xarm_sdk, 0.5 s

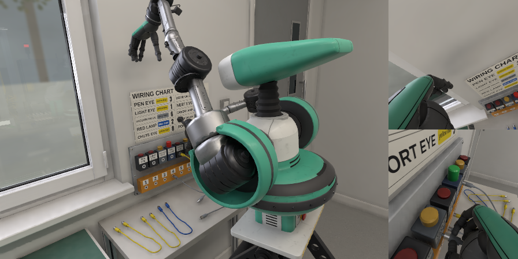R 552 -293 196, 47 5 -88, -18 -97 -14, 2, tips 17 34 106, 18 57 109, 7 45 63, -10 43 57, -22 42 52. L 513 -19 691, 3 0 -100, -100 0 -3, 96, tips 15 12 123, 21 -106 124, 4 -106 125, -13 -107 122, -28 -104 102. Base. Camera -227 648 666, 60 -75 -27, -79 -61 -5
right.set_servo_cartesian([552.3, -292.7, 195.6, -170.7, -26.5, -14.6])
right.set_gripper_position(20)
right.move_thumb(16.6, 33.8, 106.5)
right.move_index(18.4, 57.1, 108.9)
right.move_middle(6.6, 44.9, 63.5)
right.move_ring(-10.2, 42.7, 56.9)
right.move_little(-22.1, 41.9, 51.6)
left.set_servo_cartesian([513.5, -19.5, 690.6, -178.1, -0.1, -90.2])
left.set_gripper_position(850)
left.move_thumb(15.0, 12.0, 123.1)
left.move_index(21.1, -105.6, 124.2)
left.move_middle(3.9, -106.2, 125.3)
left.move_ring(-12.6, -106.9, 121.5)
left.move_little(-28.2, -104.4, 102.2)
base.move(0.0, 0.0, 0.0)

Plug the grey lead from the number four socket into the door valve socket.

right.set_servo_cartesian([559.2, -294.3, 196.4, -170.7, -26.6, -14.7])
right.set_gripper_position(0)
right.move_thumb(18.6, 43.8, 101.5)
right.move_index(20.4, 46.1, 102.9)
right.move_middle(6.6, 44.9, 63.2)
right.move_ring(-10.1, 43.6, 55.5)
right.move_little(-21.8, 42.1, 51.7)
left.set_servo_cartesian([514.6, -19.7, 690.2, -178.1, -0.1, -90.2])
base.move(0.1, 0.0, 0.0)
